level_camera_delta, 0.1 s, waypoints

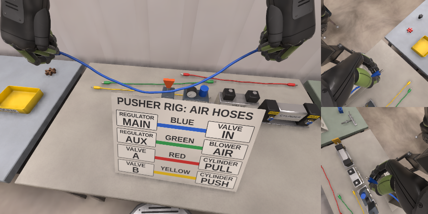R 243 201 331, 6 86 51, 41 45 -79, 10, tips 16 35 124, 25 60 125, 5 60 125, -10 43 56, -22 42 51. L -253 204 324, -8 85 51, 37 -45 81, 10, tips 15 -35 124, 24 -60 125, 7 -60 125, -10 -43 56, -22 -42 51. Base. Camera 599, 0 79 61, 100 0 0

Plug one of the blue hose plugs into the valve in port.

R501500500500500500490t502521492i497489496m500489495r500500500l500500500 L501500500500500500490t502479492i498510497m499512494r500500500l500500500 B509475494
